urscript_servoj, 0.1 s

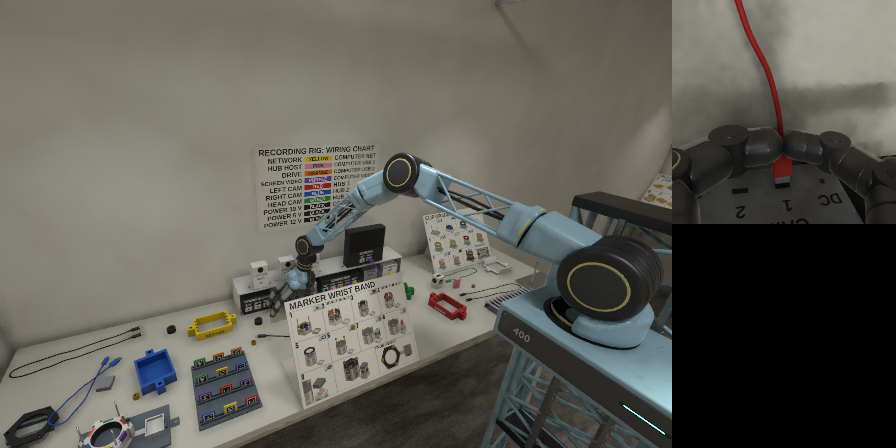R joints 80 76 19 66 -14 32 -66, 401 -786 825, 21 -7 -98, 98 2 21, 0, tips 0 -13 158, 30 95 177, 0 8 161, -30 95 176. Torso joints 691. Base. Camera 776 221 1636, -44 -81 -39, -89 46 5
servoj([1.3954, 1.3251, 0.3276, 1.1605, -0.2394, 0.5616, -1.1464])
rq_move(255)
set_thumb([0.000, -0.013, 0.158])
set_index([0.030, 0.095, 0.177])
set_middle([0.000, 0.008, 0.161])
set_ring([-0.030, 0.095, 0.176])
set_torso([0.691])
set_base([0.000, 0.000, 0.0000])

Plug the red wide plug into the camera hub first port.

servoj([1.3952, 1.3307, 0.3286, 1.1472, -0.2393, 0.5685, -1.1491])
set_thumb([0.000, -0.003, 0.152])
set_index([0.030, 0.094, 0.177])
set_middle([0.000, -0.008, 0.151])
set_ring([-0.030, 0.096, 0.176])
